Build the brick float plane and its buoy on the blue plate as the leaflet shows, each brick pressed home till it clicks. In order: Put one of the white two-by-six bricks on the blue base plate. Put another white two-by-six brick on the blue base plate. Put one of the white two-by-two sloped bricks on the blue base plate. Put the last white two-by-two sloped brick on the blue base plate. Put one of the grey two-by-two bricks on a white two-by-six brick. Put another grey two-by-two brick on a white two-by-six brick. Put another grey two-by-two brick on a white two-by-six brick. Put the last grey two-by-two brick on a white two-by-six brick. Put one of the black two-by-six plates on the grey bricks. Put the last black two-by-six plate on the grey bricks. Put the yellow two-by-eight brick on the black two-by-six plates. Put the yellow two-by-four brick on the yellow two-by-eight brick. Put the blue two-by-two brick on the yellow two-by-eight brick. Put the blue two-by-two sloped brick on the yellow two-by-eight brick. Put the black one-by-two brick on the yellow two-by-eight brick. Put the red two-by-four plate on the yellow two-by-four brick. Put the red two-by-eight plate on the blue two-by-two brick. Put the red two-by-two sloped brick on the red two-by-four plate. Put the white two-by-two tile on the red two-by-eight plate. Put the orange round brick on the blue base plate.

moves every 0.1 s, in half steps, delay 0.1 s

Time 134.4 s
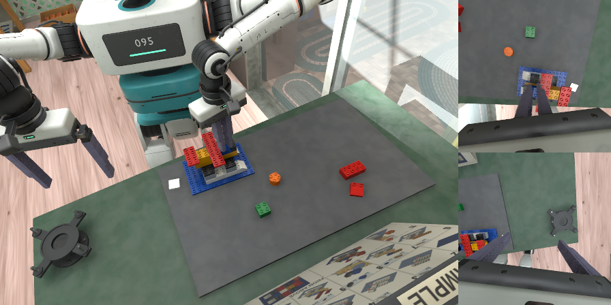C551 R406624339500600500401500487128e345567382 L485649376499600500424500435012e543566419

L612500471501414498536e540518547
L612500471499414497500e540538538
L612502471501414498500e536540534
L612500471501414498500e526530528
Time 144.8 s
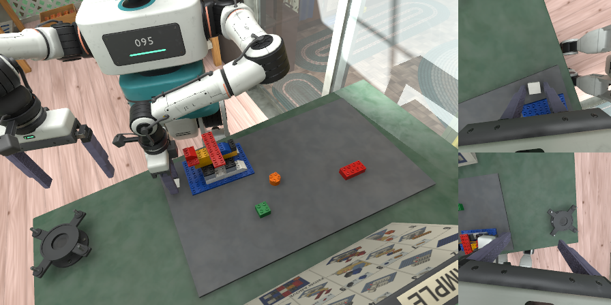C551 R406624339500600500401500487128e345567382 L441677368500600500483500599048e511592388

L500502500500500500460
L500500500
L500500500500500500460
L500500500500500500490
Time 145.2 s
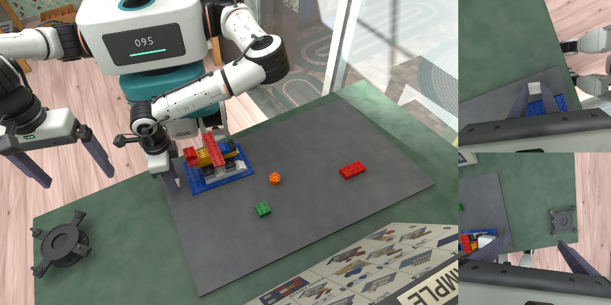C551 R406624339500600500401500487128e345567382 L441677368500600500483500599031e511592388

L500496500500500500490
L500480500500500500490e501482503
L500456500
L500426500
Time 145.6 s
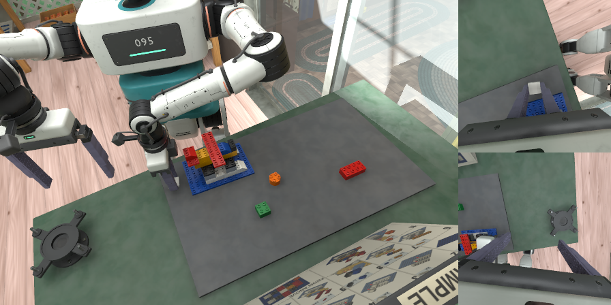C551 R406624339500600500401500487128e345567382 L441674367500600500483500599031e511591389

L502402501500502500500
L511392504502514501500e511446517
L522394510503528499500
L540410518501552498500
